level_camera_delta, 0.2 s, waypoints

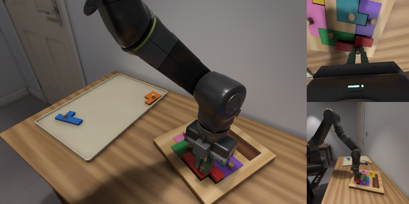R 126 447 308, -2 100 -4, 72 -1 -70, 14. Base. Camera 513, -1 60 80, 100 2 0

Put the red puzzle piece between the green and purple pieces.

R500504501500500500486 B500500500
